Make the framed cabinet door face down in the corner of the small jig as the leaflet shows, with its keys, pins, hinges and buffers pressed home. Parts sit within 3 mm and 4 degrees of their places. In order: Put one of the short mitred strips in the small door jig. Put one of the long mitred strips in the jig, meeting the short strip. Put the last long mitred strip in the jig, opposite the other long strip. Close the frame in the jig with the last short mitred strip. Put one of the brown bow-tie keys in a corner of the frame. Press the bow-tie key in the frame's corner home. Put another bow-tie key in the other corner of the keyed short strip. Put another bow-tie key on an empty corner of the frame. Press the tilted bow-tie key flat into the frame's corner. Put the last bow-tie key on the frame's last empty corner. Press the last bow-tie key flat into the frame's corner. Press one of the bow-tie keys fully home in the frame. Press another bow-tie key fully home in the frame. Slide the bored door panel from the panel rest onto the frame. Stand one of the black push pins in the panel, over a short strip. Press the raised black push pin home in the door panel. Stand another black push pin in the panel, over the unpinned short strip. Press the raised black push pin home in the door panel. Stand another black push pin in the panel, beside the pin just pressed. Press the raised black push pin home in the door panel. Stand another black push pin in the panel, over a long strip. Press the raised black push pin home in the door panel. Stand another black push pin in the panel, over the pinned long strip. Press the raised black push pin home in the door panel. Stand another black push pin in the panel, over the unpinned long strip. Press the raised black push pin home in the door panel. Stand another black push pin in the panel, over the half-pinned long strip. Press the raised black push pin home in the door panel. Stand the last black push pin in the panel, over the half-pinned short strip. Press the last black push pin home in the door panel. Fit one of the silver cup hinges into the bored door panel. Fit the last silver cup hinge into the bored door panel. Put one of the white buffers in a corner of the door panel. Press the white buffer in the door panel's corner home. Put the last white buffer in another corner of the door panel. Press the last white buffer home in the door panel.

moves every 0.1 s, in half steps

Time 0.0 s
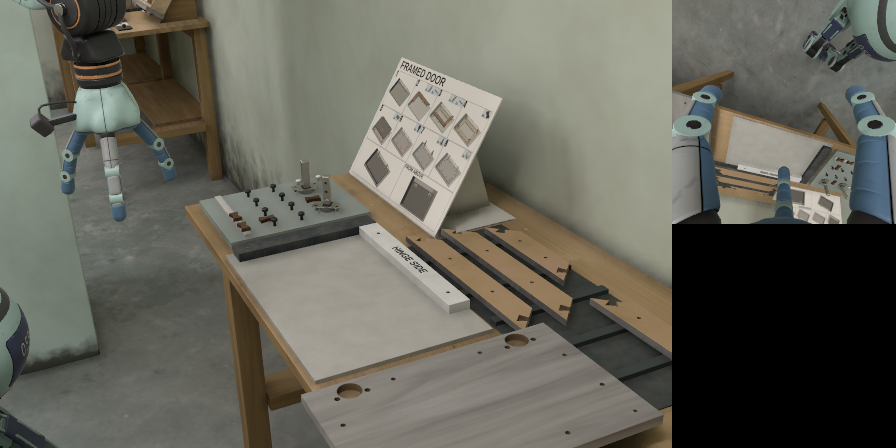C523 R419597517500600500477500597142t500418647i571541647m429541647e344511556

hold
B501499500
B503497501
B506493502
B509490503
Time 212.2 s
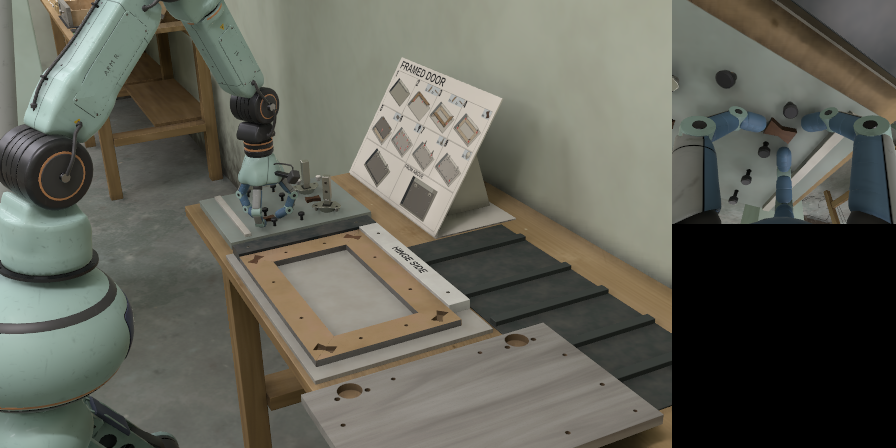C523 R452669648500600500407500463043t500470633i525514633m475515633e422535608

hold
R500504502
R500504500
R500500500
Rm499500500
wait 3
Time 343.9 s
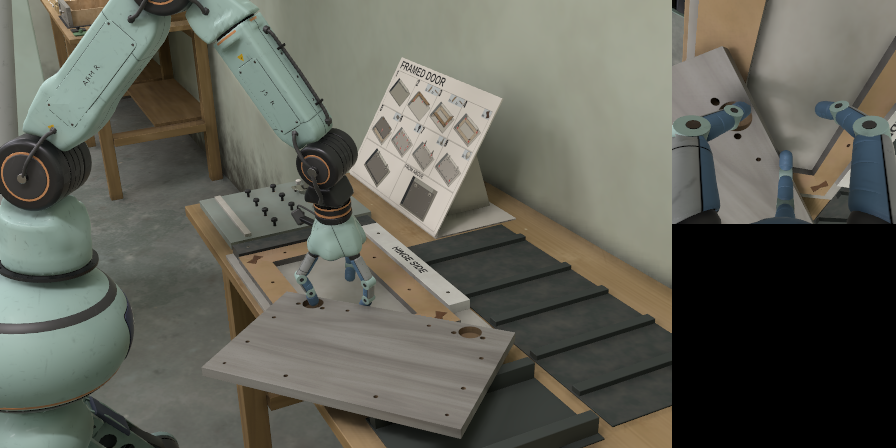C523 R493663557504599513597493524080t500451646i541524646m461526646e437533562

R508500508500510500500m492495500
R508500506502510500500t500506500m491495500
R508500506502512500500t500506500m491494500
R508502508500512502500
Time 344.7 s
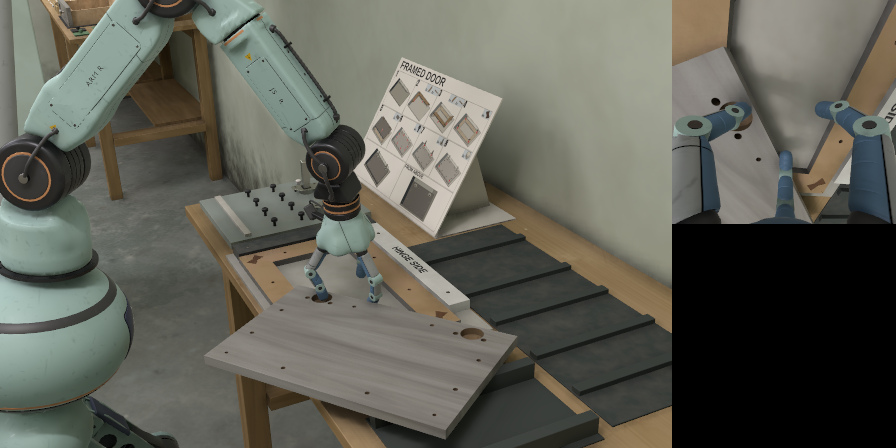C523 R497663560505599513599493515080t500451647i541524646m460526646e438534563

R508502506502510500500m489492500
R508502506500510500500t500508499m489491500
R508500508500512500500m488491500
R508500508502512501500
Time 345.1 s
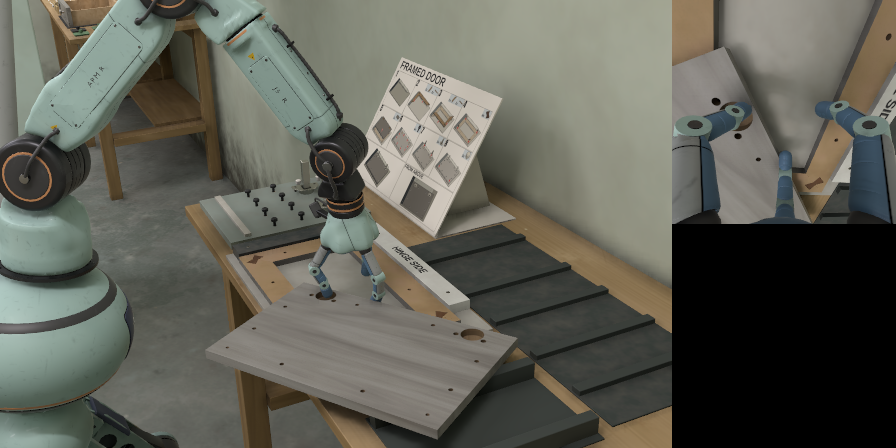C523 R499663561506599512599493511080t500452647i541524646m459526647e439535564

R510500506502512501500
R508502506m489490499
R508502508500510500500
R508502508500512500500m489490499
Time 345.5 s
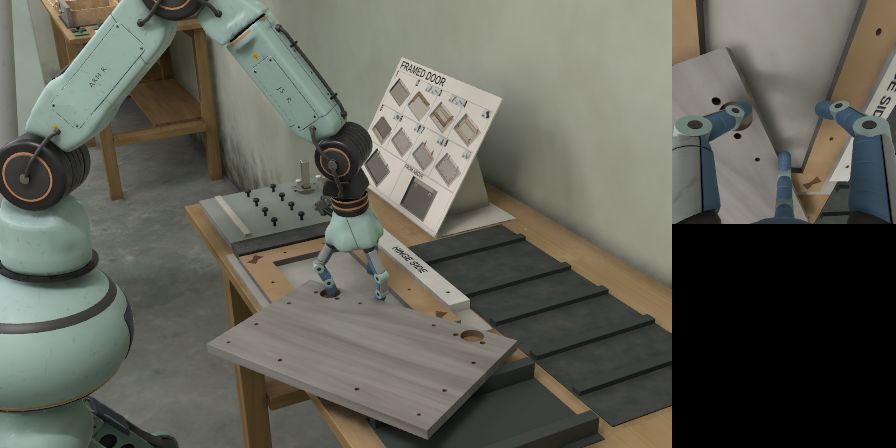C523 R500663562506599512599492509081t500452647i541524646m458525647e439535565

R510502508502512501500
R510502506502510501500
R508504506502510500500
R508504506502512500500
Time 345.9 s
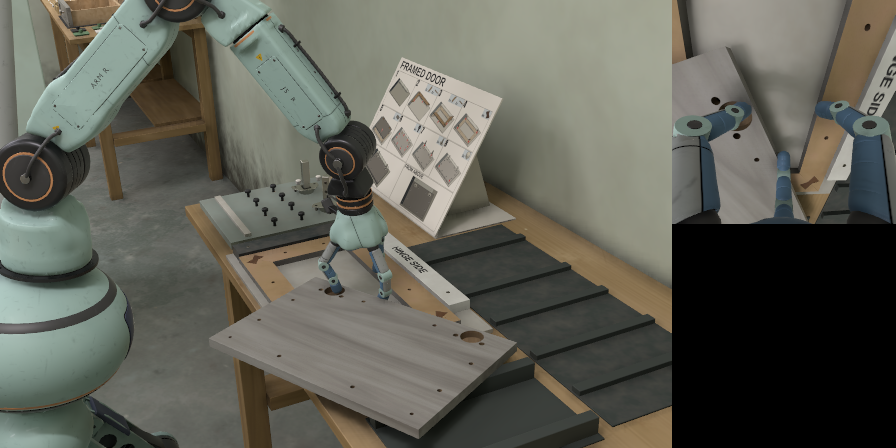C523 R503663564507599512600492504081t500451647i541524646m458524647e440536565

R508504506500512502500t500509499
R508504508500510502500
R511504510502512500500
R510504508502512500500
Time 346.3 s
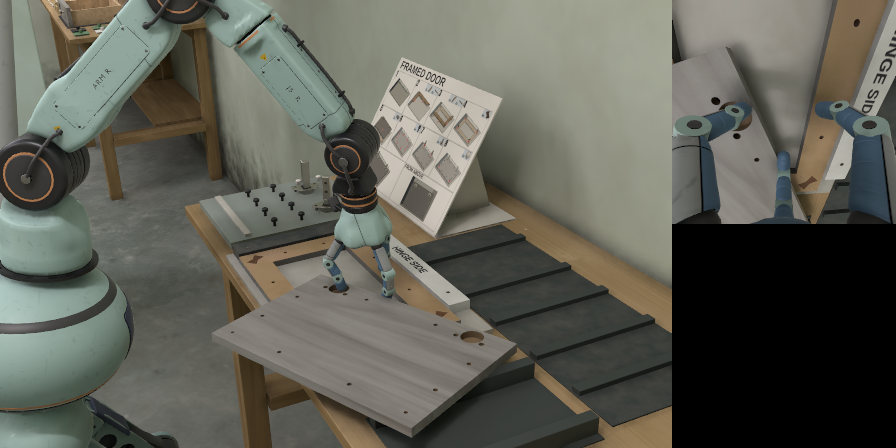C523 R504663565507599511600492501081t500451647i541524646m458524647e441537566

R508504508502512501500
R506502509502512501500m491491500
R506502509502512500500t500509499
R509502510502512500500
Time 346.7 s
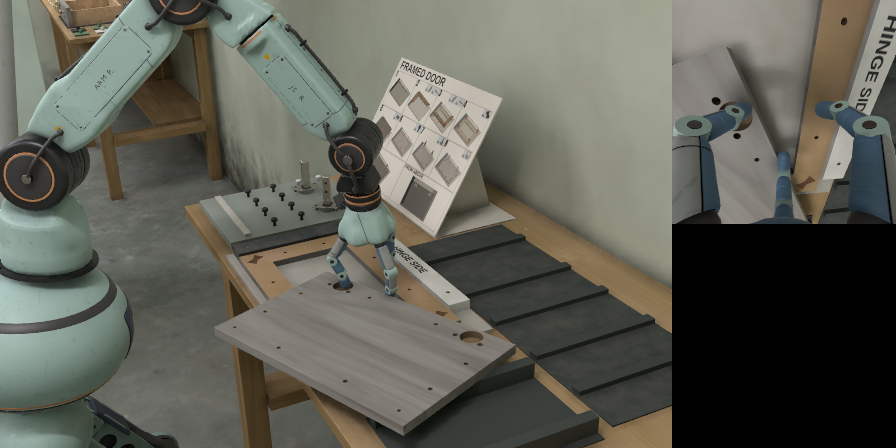C523 R506663567508599511600492496081t500452647i541524646m457524647e442538567

R509502510502512501500
R508504508502512501500t500509499m492490499
R506504509502512500500
R506504509502512500500
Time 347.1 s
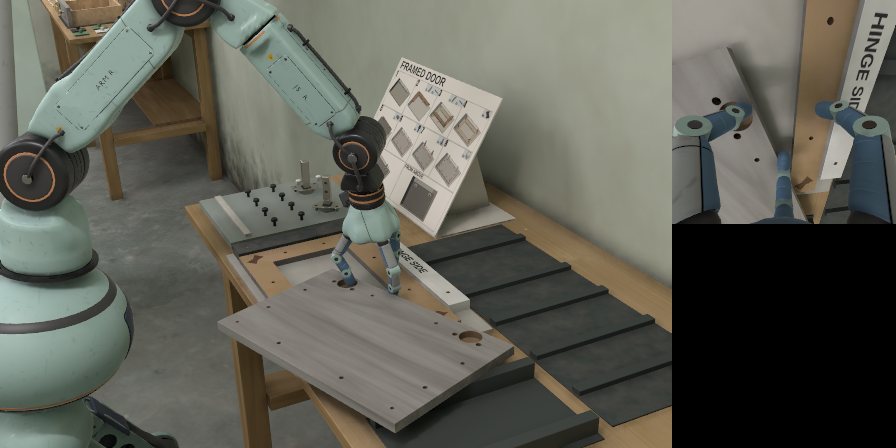C523 R508663569509599511599492492081t500452647i541524646m458524647e442538567

R507504511502512501500m492490499
R507504511502512501500
R506502509m493490499
R504502507502510500500
